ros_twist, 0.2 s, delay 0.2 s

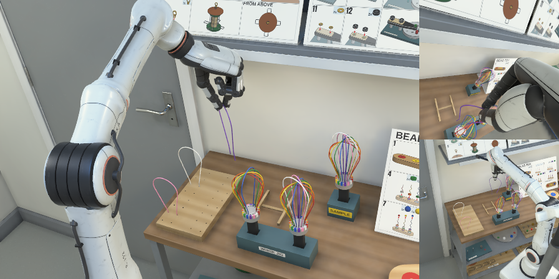R 576 -138 449, 3 1 -100, 40 -92 0, 0, tips 21 55 177, 23 75 179, 9 62 100, -14 58 89, -30 57 80. Base. Camera -477 -362 1098, 79 21 -57, 15 -98 -14

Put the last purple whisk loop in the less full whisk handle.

twist: {linear: {x: -0.064, y: -0.075, z: -0.012}, angular: {x: 0.01, y: -0.02, z: -0.16}}
gripper: {position: 0.000}
thumb: {thumb_x: 0.000, thumb_y: 0.000, thumb_z: 0.000}
index: {index_x: 0.000, index_y: 0.000, index_z: 0.000}
middle: {middle_x: 0.000, middle_y: 0.000, middle_z: 0.000}
ring: {ring_x: 0.000, ring_y: 0.000, ring_z: 0.000}
little: {little_x: 0.000, little_y: 0.000, little_z: 0.000}
cmd_vel: {linear: {x: 0.000, y: 0.000}, angular: {z: 0.00}}
